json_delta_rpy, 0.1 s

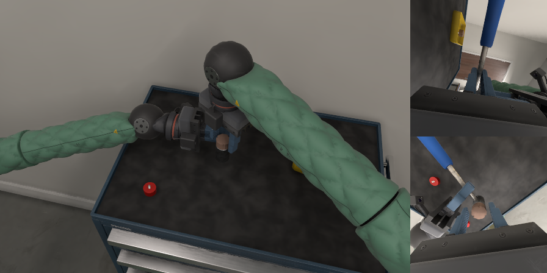R 686 -231 163, 0 0 -100, -42 -91 0, 46. L 732 -235 124, 14 -99 0, 0 0 100, 10. Camera 177 -386 817, 59 23 -77, 36 -93 0

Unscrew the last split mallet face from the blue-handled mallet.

{"right": {"position": {"x": 0.1, "y": 0.5, "z": 0.4}, "rotation": {"roll": 0.1, "pitch": 0.0, "yaw": -6.8}}, "left": {"position": {"x": 0.0, "y": 0.1, "z": 0.0}, "grip": 0.00}}
